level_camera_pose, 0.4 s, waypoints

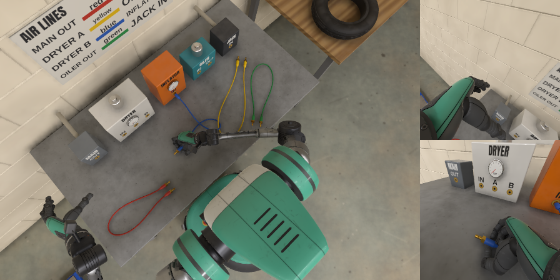R -135 1350 291, -35 84 -41, -76 0 64, 13, tips 18 27 107, 17 67 108, 6 44 74, -10 40 66, -22 39 60. L -404 857 37, -7 62 78, 99 -1 11, 96, tips 15 12 123, 21 -106 124, 4 -106 125, -13 -107 122, -28 -104 102. Base. Camera 1347, 1 97 24, 100 -1 0
R466837323465584459424500564013t500500500i500500500m500500500r500500500l500500500 L399714259493562578599499511096t500500500i500500500m500500500r500500500l500500500 B500500500

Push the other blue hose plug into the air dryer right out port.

R466838323465584459423500564009t500503500i501496500m500500501
